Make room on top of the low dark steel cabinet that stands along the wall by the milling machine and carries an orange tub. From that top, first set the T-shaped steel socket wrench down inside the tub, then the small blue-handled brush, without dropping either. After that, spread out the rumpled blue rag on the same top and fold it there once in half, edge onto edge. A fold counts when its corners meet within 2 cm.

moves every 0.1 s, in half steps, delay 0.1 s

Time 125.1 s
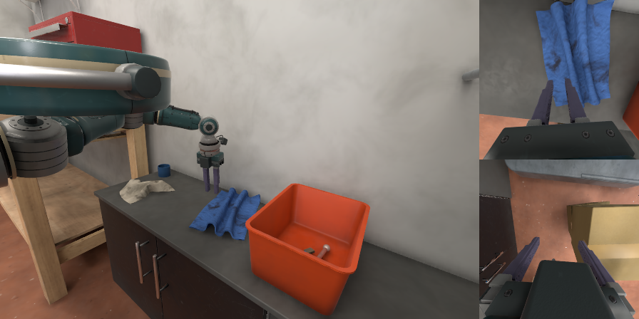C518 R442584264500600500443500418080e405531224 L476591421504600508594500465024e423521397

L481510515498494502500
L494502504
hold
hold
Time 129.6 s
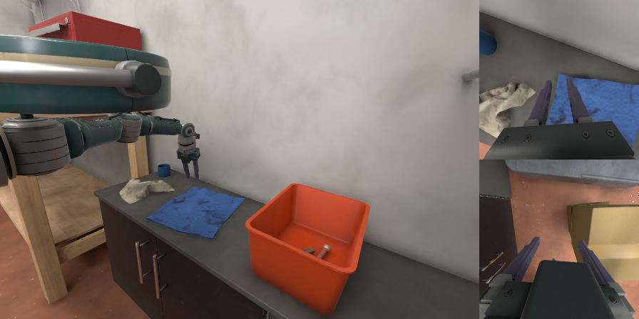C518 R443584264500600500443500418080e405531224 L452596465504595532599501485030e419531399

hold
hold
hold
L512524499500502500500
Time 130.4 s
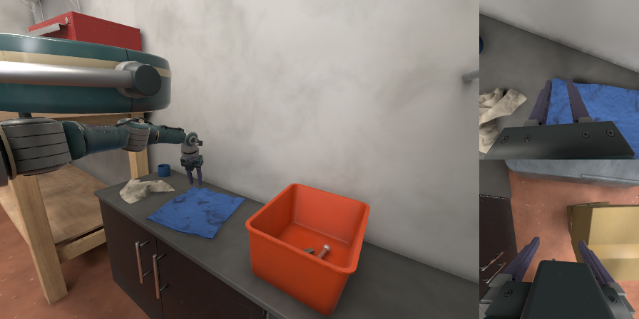C518 R443584264500600500443500418080e405531224 L455605465505594534599500484030e425537397

L500522500
L500510500
L500504500
hold
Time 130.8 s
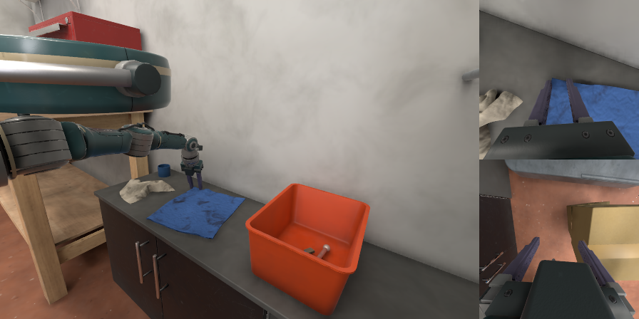C518 R443584264500600500443500418080e405531224 L455609465505594534599500484030e427541396

hold
L500502498500500500490
L500502498500500500490
L500502500500500500490
hold
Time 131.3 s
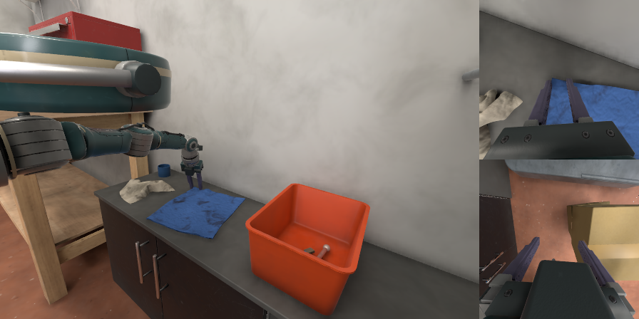C518 R443584264500600500443500418080e405531224 L455609465505594534599500484030e427541396

L500502498500500500490
L498502498500500502490
L498502498500500500490
L500502498500500500494
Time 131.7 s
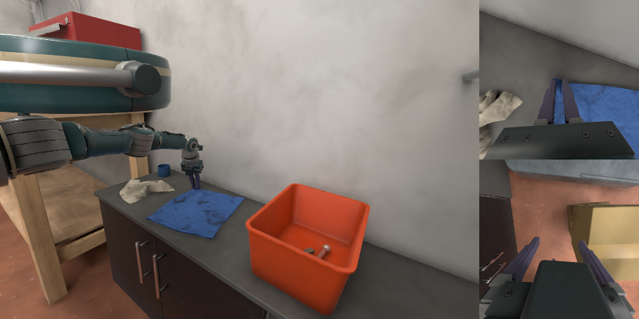C518 R443584264500600500443500418080e405531224 L455609465505594534599500484010e427541396

L498502498500500500495
hold
hold
hold
L500502498500500500490
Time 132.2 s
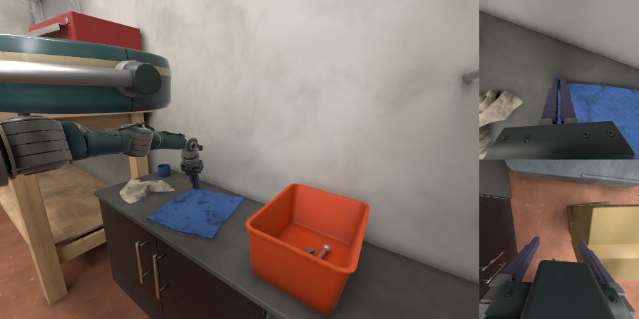C518 R443584264500600500443500418080e405531224 L455609465505594534599500484004e427540396

hold
L502498498
L512484493
L525464488
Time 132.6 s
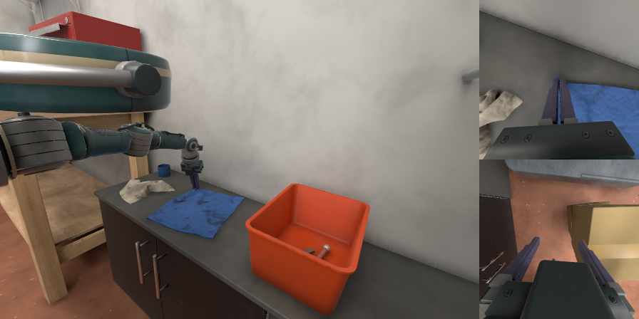C518 R443584264500600500443500418080e405531224 L455609465505594534599500484004e426540397

L539448481500502500500
L547442479500504500500
L556442474502512500500
L562448472504520498500
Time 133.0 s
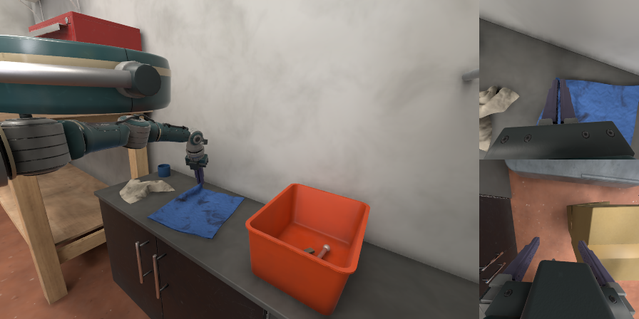C518 R443584264500600500443500418080e405531224 L462600462506594534599500483004e425534398

L570458469504526498500
L574470469504526498500
L578488467506526498500
L578506469506524498500
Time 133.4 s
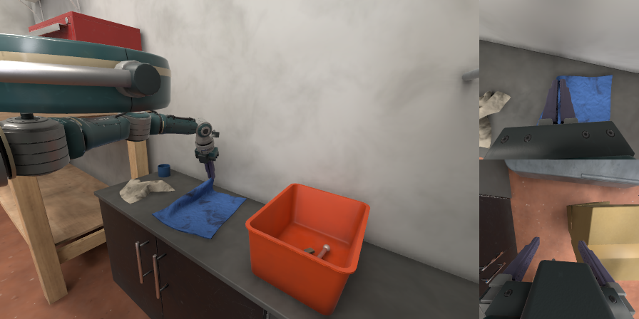C518 R442584264500600500443500418080e405531224 L475591456512593535595500468004e427529397

L576522467504520498500
L574530469502514498500
L564532472
L553528478
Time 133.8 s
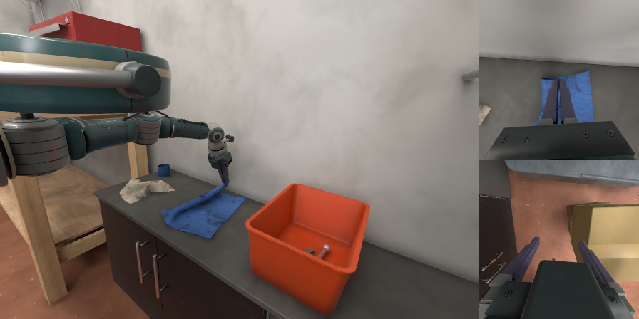C518 R443584264500600500443500418080e405531224 L490595449517592536590500456004e436531394

L531516488502502500500
hold
hold
hold
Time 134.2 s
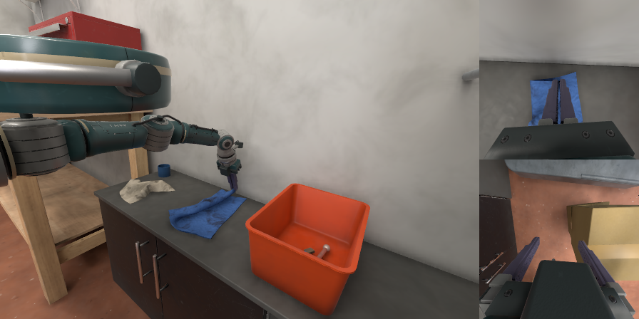C518 R443584264500600500443500418080e405531224 L497598446518591536589500454004e444533390

hold
hold
L509506513510500495500
L518514525519500491500
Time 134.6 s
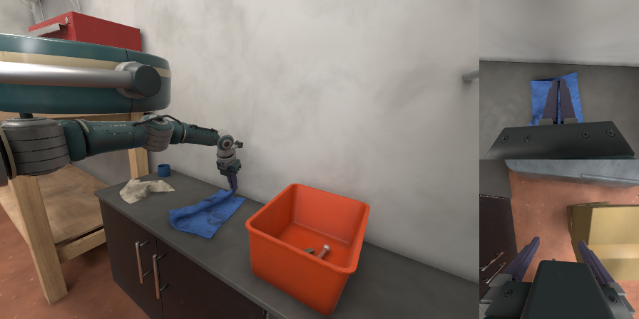C518 R443584264500600500443500418080e405531224 L497598447518591537589500455004e444533390

L520524525519500489500
L515528517513500491500
L509530509
L504528506e531516478
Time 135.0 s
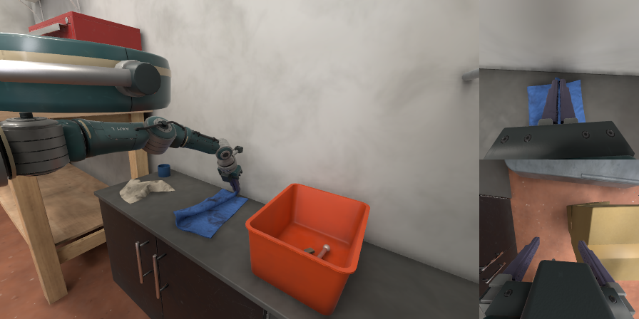C518 R443584264500600500443500418080e405531224 L500603451524585547589500455004e445534389

Le523514482
L502506502
hold
L500502498
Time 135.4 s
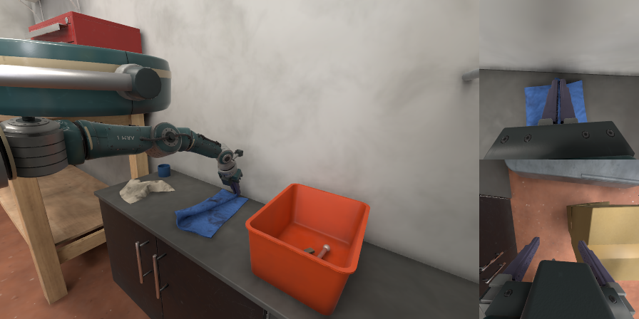C518 R443584264500600500443500418080e405531224 L500606451524585547589500455004e449537386

hold
hold
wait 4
L498502500
hold
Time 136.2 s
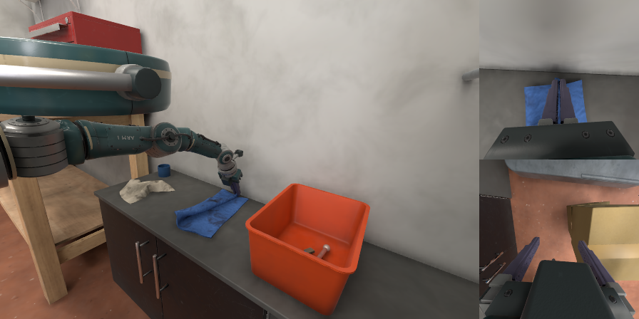C518 R443584264500600500443500418080e405531224 L500606451524585547589500455004e449537386

hold
hold
L500500500500500500528
hold
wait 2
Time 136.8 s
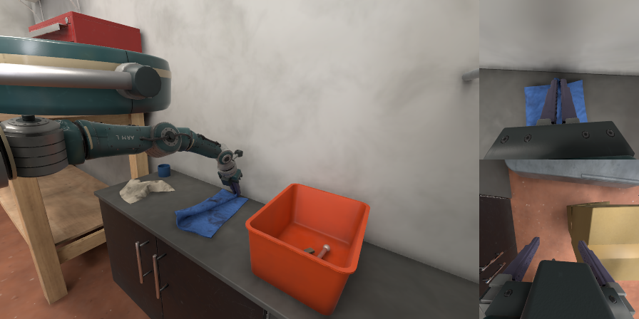C518 R443584264500600500443500418080e405531224 L500606451524585547589500455011e449537386

hold
hold
hold
hold
L496498496498500502500e490492507
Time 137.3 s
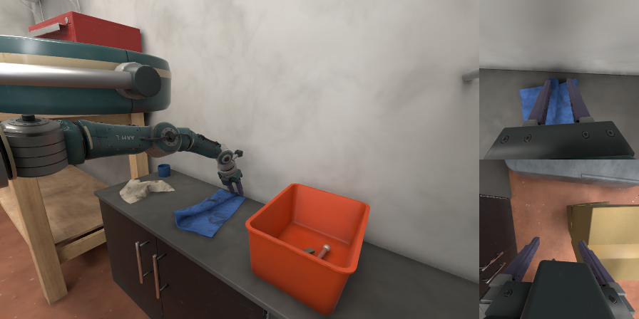C518 R443584264500600500443500418080e405531224 L500606451524585547589500455032e449537386

L492490495e475484520
L494482494500500500500
L494478496
L494478498
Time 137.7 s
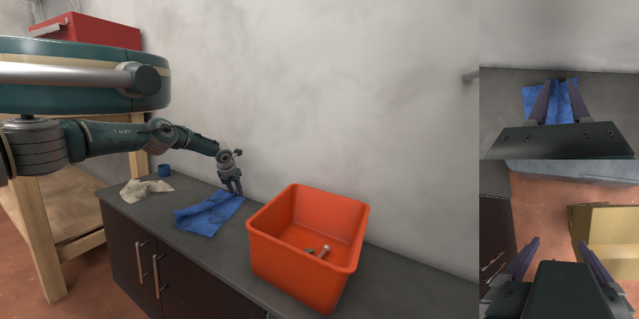C518 R443584264500600500443500418080e405531224 L499605450523586546589500455032e445534389

L492478497502500500500
L483476489498498500500
L460470475488494503500
L435468460480490507500
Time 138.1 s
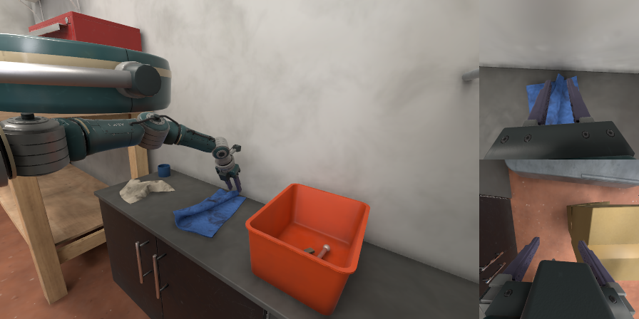C518 R443584264500600500443500418080e405531224 L497600449523585547589500455032e439532393

L418476449475488510500
L410488444471486510500
L406496438469484510500
L406498438467484512500e430498509
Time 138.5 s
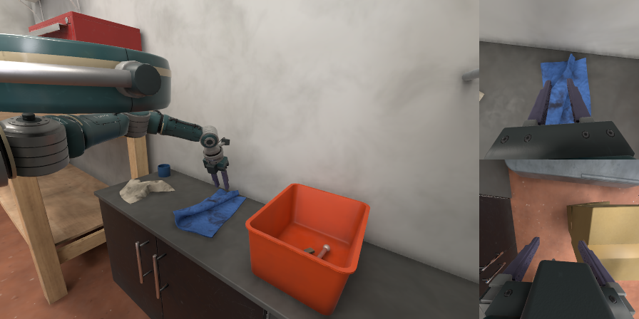C518 R443584264500600500443500418080e405531224 L483595440516592535593498462032e424526398

L406498438467486512500e430504505
L408498438467486512500e432506501
L414500440469486512500e444500498
L424500445471486510500
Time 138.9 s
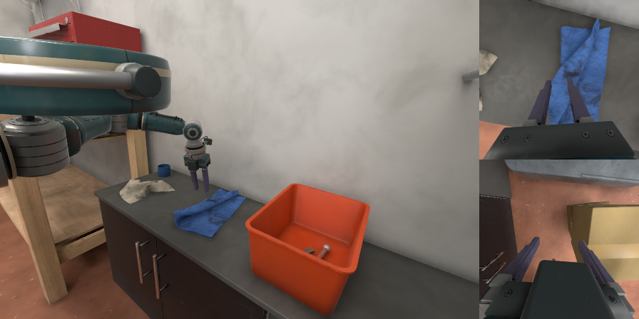C518 R443584264500600500443500418080e405531224 L465594429507598517596498472032e409525399

L441500458476490508500
L460500471482494505500
L479502483
hold
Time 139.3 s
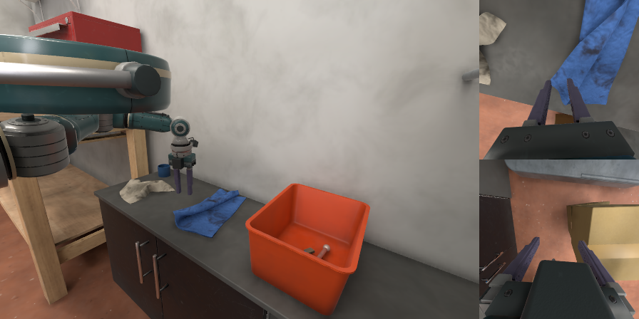C518 R443584264500600500443500418080e405531224 L452593421501600502598499479032e401525398

hold
L500500498
hold
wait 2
L489522491500502500500
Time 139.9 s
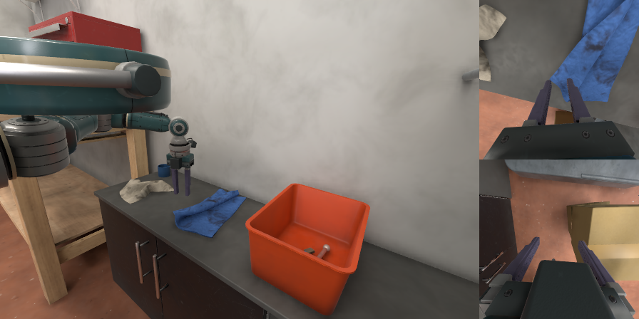C518 R443584264500600500443500418080e405531224 L451593420500600500598500480032e400525398

L481542483500506502500
L477558480498508502500
L479562483498508500500
L487554489
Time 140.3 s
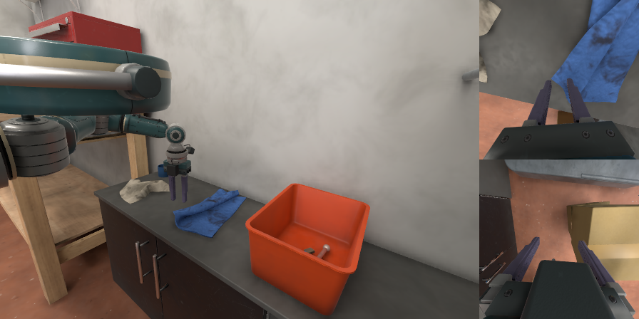C518 R443584264500600500443500418080e405531224 L448600417499600500597501477032e398527398

L496542494
L500528500e512502503
L500518502e508492501
L500508500500500500497
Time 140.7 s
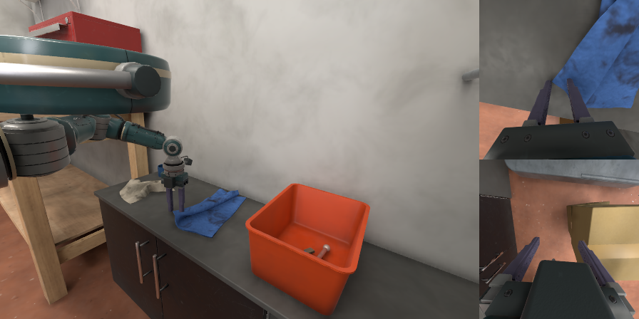C518 R443584264500600500443500418080e405531224 L447609416500600500597500475032e398530398

L500504500500500500508
hold
L498504498500500502490
hold
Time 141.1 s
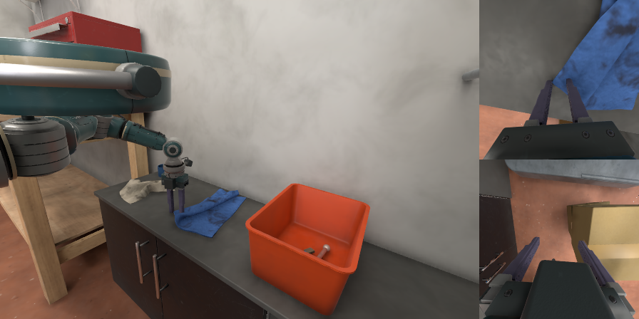C518 R443584264500600500443500418080e405531224 L447610416500600499597500475029e399529398

hold
hold
hold
L498504498500500500507
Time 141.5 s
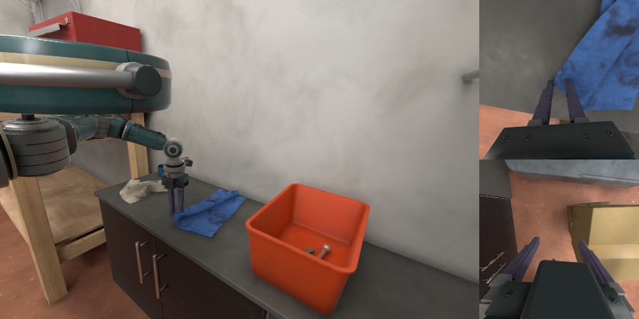C518 R443584264500600500443500418080e405531224 L447610416500600500597500475021e399529398

hold
hold
L496504500500500502500
hold
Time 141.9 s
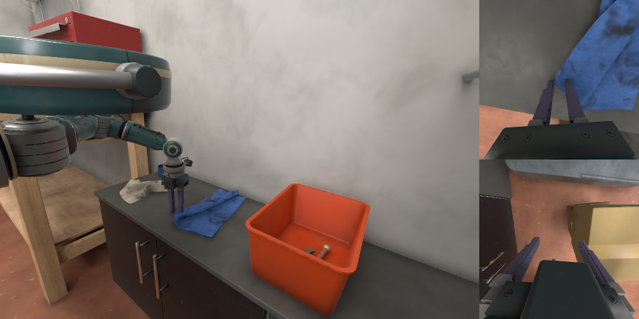C518 R443584264500600500443500418080e405531224 L447610416500600500597500475026e399529398

L500502498
L500502498500500502490
L500504498500500500490
L500504498500500500490
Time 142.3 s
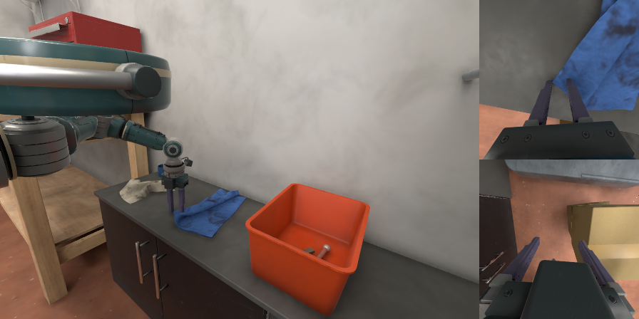C518 R443584264500600500443500418080e405531224 L447610416500600500597500475030e399529398

hold
L498504498500500502490
L496504498500500502490
L496504498500500502491
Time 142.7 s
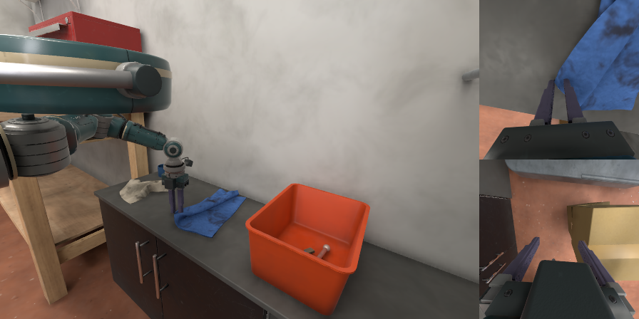C518 R443584264500600500443500418080e405531224 L447610416500600500597500475015e399529398

L496504498500500502495
L496504498500500502495
hold
L500498496
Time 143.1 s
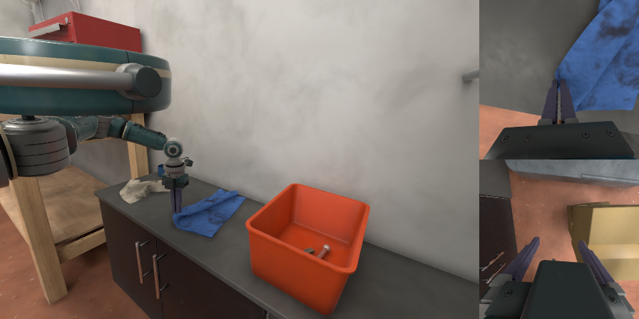C518 R443584264500600500443500418080e405531224 L447610416500600500597500475005e399529398

L511482487
L523468478500502500490
L532460474500508500500
L534462476500518500500e516494503
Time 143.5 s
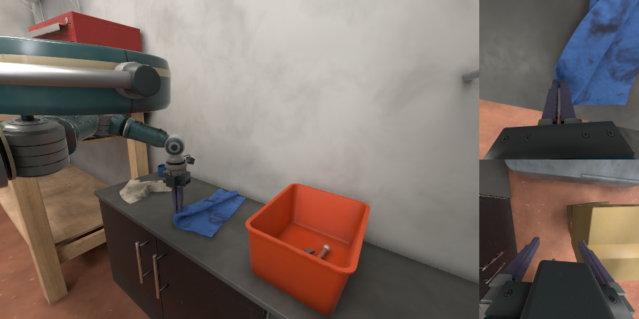C518 R443584264500600500443500418080e405531224 L450606413500600500596500474004e400527398

L533470482502528500500e516500503
L529478486502536500500
L527482486502538500500
L529482486500540498500
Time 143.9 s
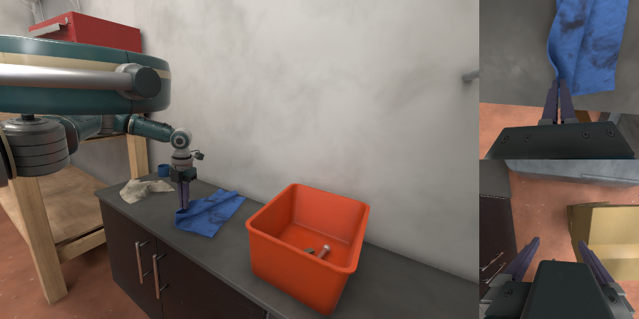C518 R443584264500600500443500418080e405531224 L456600410500600502589501455004e403526399

L531486486500540498500
L531488486502538498500
L531492486502538498500
L531496484502538498500
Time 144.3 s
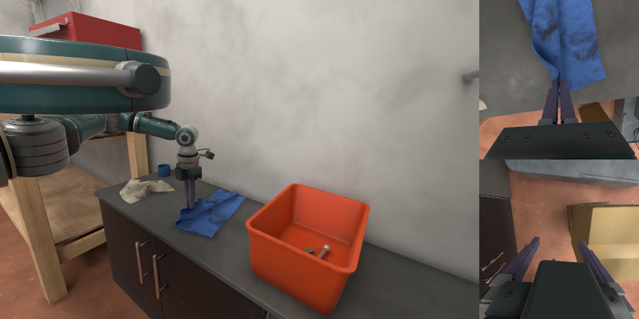C518 R443584264500600500443500418080e405531224 L462597407501600502575501433004e407525399

L533500482502540498500
L535502482502538496500
L537506479502538496500
L536510475502536496500
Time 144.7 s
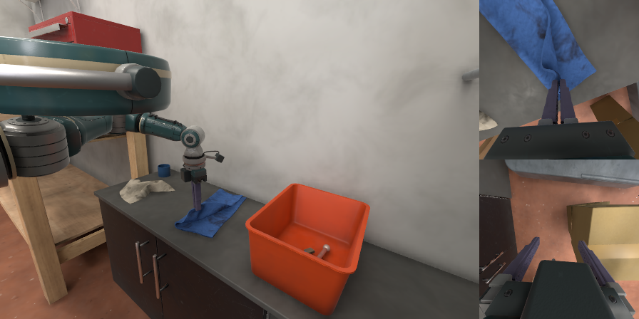C518 R443584264500600500443500418080e405531224 L469597403504600503554500416004e412525399

L540514469502532498500
L542516465500522498500
L541516461e540516497
L532512468500504500500
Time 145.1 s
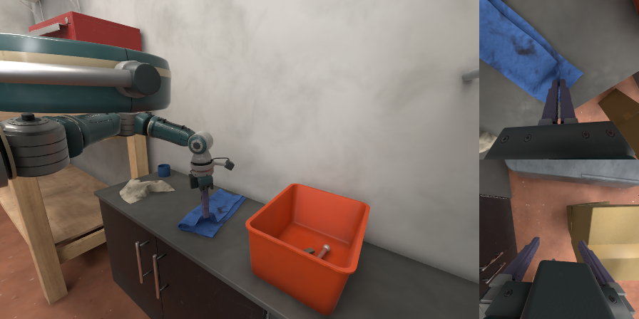C518 R443584264500600500443500418080e405531224 L477600397505600503538500407004e419527399

L519506479
L506504494
hold
hold
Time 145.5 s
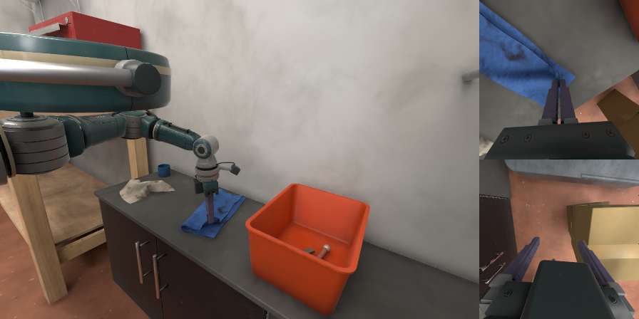C518 R443584264500600500443500418080e405530224 L480601393505600503537501407004e423528398

hold
hold
L501512488
L501526480
L500534476
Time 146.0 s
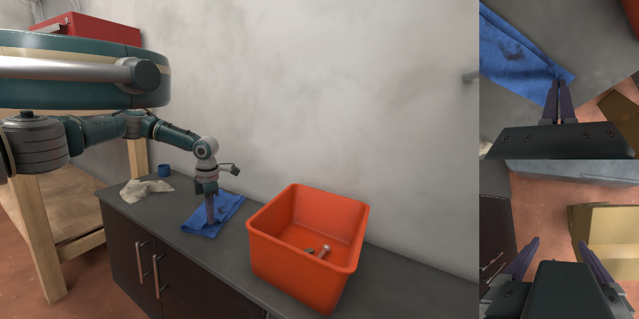C518 R443584264500600500443500418080e405530224 L480603392505600503537501407004e423528398

L501530480
L501520488498500498500
hold
hold
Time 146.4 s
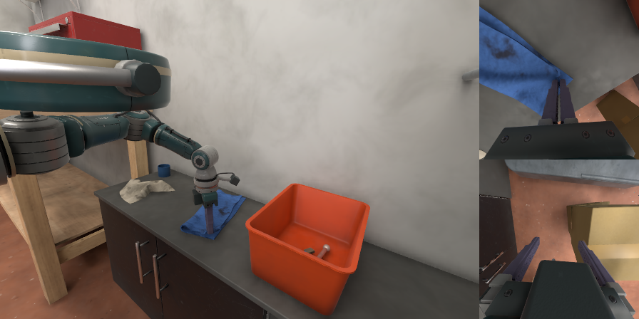C518 R443584264500600500443500418080e405530224 L480608389506600502537500407004e426529398

hold
hold
L500500500500500500528
L500498500
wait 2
